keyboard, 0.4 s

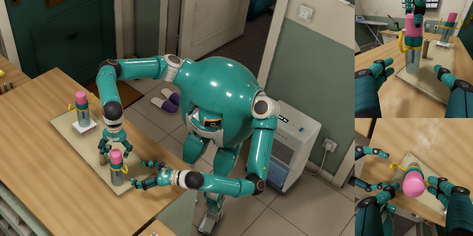R -162 1307 1088, 0 100 -1, -99 0 15, 58, tips 0 -38 145, 12 37 146, -12 37 146. L -67 1389 1060, -92 26 31, 32 0 95, 84, tips 0 51 146, 12 -50 147, -12 -50 147. Base. Camera 1500, 4 71 70, 100 -6 0

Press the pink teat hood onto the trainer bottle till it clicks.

R> r51 z15 thumb 0 -8 0 index 0 8 0 middle 0 8 0
